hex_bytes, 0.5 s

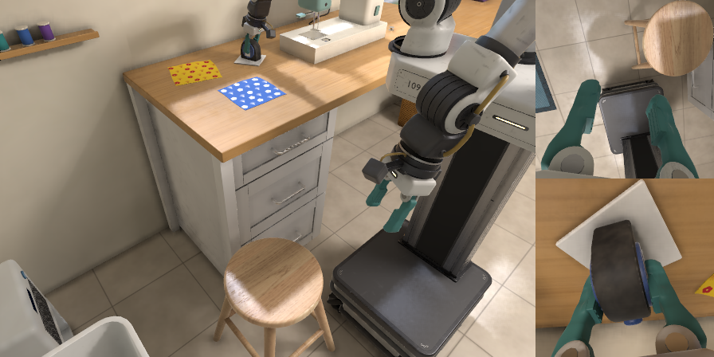R -65 463 1251, -22 96 16, -57 0 -82, 31. L 184 409 387, -25 97 -7, -26 0 96, 43. Camera 1332, -1 66 75, 100 1 0

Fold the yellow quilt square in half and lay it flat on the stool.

7E98007A08008008001F67FE7FC800800800800680
